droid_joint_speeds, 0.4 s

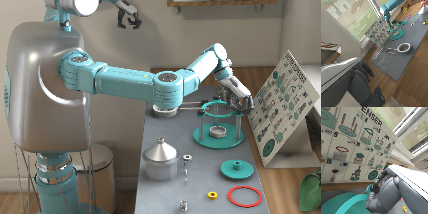R joints 98 48 -80 86 49 -103 99, 616 -391 128, 1 -1 -100, 39 -92 1, 13, tips 17 27 107, 18 65 108, 6 45 63. L joints 128 78 -85 120 106 -75 6, 450 287 273, 0 0 -100, -77 64 0, 20, tips 17 -23 106, 17 -71 108, 6 -44 74. Torso joints 199. Base. Camera -157 -1600 865, 33 83 -45, 92 -38 -3

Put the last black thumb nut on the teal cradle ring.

[-0.12, 0.57, 0.13, 0.31, 0.39, 1.25, -1.87, 0.82, 0.000, -0.004, 0.000, -0.002, 0.011, 0.001, 0.000, -0.003, 0.011, 0.00, 0.00, 0.00, 0.00, 0.00, 0.00, 0.00, 0.79, 0.000, 0.000, 0.000, 0.000, 0.000, 0.000, 0.000, 0.000, 0.000, 0.001, 0.000, 0.000, 0.000]
